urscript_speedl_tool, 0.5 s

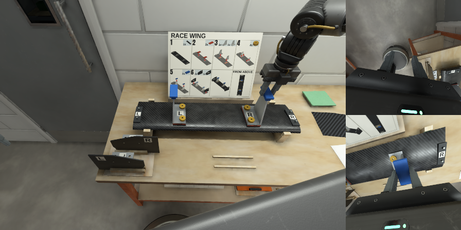R 382 467 482, 0 100 0, 100 0 -3, 31. L -487 410 200, 0 100 0, 52 0 85, 46. Base. Head -15 52. Camera 683, 0 79 62, 100 0 0

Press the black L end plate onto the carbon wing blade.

speedl(in_tool([-0.001, 0.000, -0.013, 0.00, -0.01, 0.00]), a=5) # right
rq_move(148) # right
speedl(in_tool([-0.017, 0.016, 0.008, 0.00, 0.00, -0.04]), a=5) # left
rq_move(148) # left
set_base([0.000, 0.000, 0.000])
set_head([0.00, 0.00])
